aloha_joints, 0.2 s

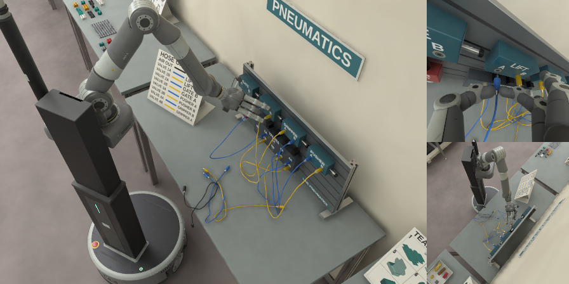R joints 41 34 -10 121 20 -32 60, 453 -539 275, 38 -70 -60, -50 -71 50, 6, tips 0 -17 159, 30 94 177, 0 12 160, -30 95 177. Torso joints 953. Base. Camera -719 -960 1515, 57 31 -76, 46 -89 -2
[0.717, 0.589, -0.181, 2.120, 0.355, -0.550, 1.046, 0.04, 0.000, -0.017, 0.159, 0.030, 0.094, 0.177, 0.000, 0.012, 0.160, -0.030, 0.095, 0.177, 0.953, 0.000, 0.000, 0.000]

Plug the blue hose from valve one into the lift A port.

[0.712, 0.599, -0.183, 2.095, 0.358, -0.534, 1.039, 0.00, 0.000, -0.006, 0.152, 0.030, 0.093, 0.176, 0.000, -0.004, 0.151, -0.030, 0.095, 0.177, 0.953, 0.000, 0.000, 0.000]
